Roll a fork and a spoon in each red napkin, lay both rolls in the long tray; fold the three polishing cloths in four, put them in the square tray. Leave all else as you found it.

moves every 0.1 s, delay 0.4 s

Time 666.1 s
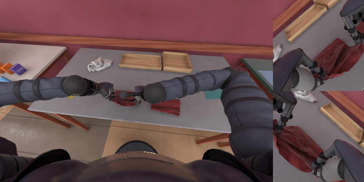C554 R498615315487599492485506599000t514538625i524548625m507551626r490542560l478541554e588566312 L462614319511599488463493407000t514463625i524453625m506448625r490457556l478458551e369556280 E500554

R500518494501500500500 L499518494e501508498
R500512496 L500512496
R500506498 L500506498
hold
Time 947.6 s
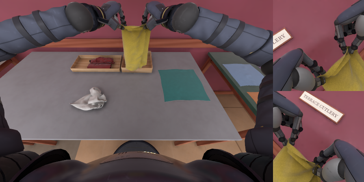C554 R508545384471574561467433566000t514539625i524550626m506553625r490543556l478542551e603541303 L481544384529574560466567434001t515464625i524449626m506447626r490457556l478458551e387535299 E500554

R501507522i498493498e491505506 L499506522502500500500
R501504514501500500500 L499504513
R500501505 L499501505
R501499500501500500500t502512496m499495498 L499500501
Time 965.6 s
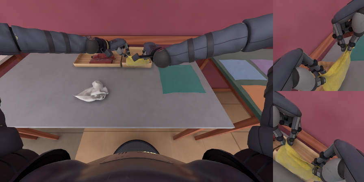C554 R510583372487586549492450586000t514538625i524550626m506552625r490543556l478542551e588519306 L482584380540587530439549438001t516463625i525448626m506447625r490457556l478458551e394526302 E500554

R492513483498502500500 L493514485498502500500
R492514483498502500500 L493513485
R492515483e487506507 L492514485499501501500
R492515483499500501500e488508507 L492514485499500501500
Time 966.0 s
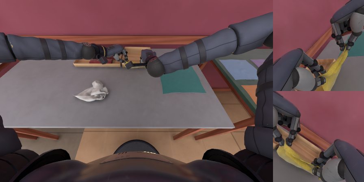C554 R506588364490587548498452588000t514538625i524550626m506552625r490543556l478542551e582521309 L479590373541588525435547441001t516463625i525448626m506447625r490457556l478458551e389529299 E500554

R492514483499500501500e488507506 L492514485499500501500
R493515484 L493514485499501501500
R492515484498500500500 L493514485498501501500
R492514484 L493513485
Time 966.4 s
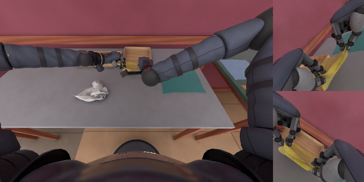C554 R503594356491588546501454589000t514538625i524550626m506552625r490543556l478542551e577524312 L476596366541588523433546441001t516463625i525448626m506447625r490457556l478458551e384533296 E500554

R492514484499501501500 L492513485499500500500
R492515483499501501500e489519507 L492514485499500500500
R492515483498500500500e495526507 L492514485498501501500
R493515484498500500500e496530506 L493514485
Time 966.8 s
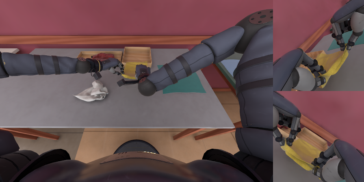C554 R499601349490589544501456590000t514538625i524550626m506552625r490543556l478542551e572528315 L473602359540589521433544441001t516463625i525448626m506447625r490457556l478458551e380536292 E500554

R493515484499500501500e495530505 L494513486498500501500
R492515484499500501500e492524504 L493514485498500501500
R492515484498500501500 L492514485498500501500
R492514484497500501500 L492514485498500501500
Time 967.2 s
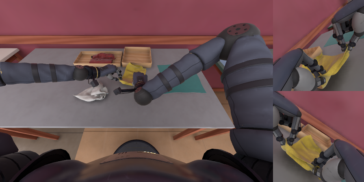C554 R495608342490590542503458591000t514538625i524550626m506552625r490543556l478542551e568537318 L469609353539590519432542440001t516463625i525448626m506447625r490457556l478458551e376540289 E500554

R493514484497500501500 L493513485498500501500
R493515484498500501500 L493514485497500501500
R493515484498500501500 L493513486
R495511488498500501500e489508500 L494510489499501501500
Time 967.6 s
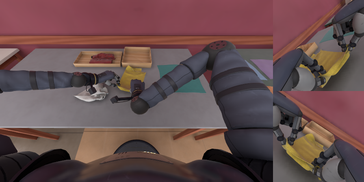C554 R492615335489591540503460592000t514538625i524550626m506552625r490543556l478542551e564548320 L466615346538591517432540439001t516463625i525448626m506447625r490457556l478458551e373544285 E500554

R497507492e492504500 L497506493499500501500
R499503496 L499503497499500500500
hold
hold
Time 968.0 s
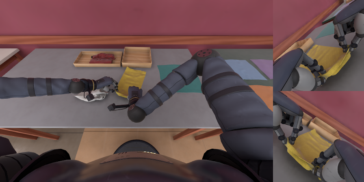C554 R488621327487592537504463593000t514538625i524550626m506552625r490543556l478542551e558555321 L463621339537592514431537438001t516463625i525448626m506447625r490457556l478458551e370547281 E500554

R499500499499499500500 L499500498499499501500
R500501498498498500500 L498501495499497502500
R500502497497497500500 L499502493498496502500
R500502496497496500500 L499502492498496502500
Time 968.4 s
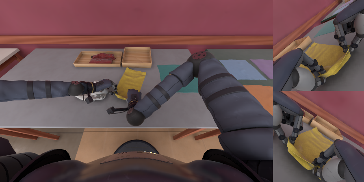C554 R487623325487592536504464593000t514538625i524550626m506552625r490543556l478542551e556556321 L462623337536592513431536438001t516463625i525448626m506447625r490457556l478458551e369547280 E500554

R500502496497496500500 L498502492498495502500
R500502497497496500500e511505499 L498502492498495502500
R500501497497497500500e513509499 L498502494498497502500
R500501498498498500500 L499501496498498502500
